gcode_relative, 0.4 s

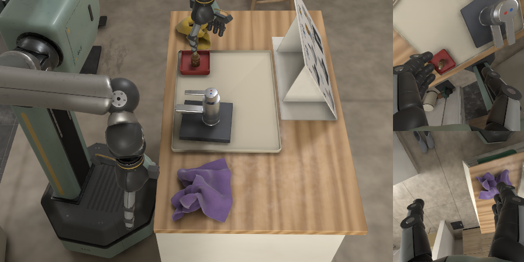R 452 -497 314, 0 0 -100, 0 100 0, 126, tips 0 -75 145, 23 74 147, 0 74 147, -23 74 147. L 482 125 256, 0 0 -100, -45 -89 0, 89, tips 0 54 145, 23 -53 147, 0 -53 147, -23 -53 147. Base. Camera 724 -1008 1301, -14 58 -80, 98 21 -2

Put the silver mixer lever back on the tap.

M2
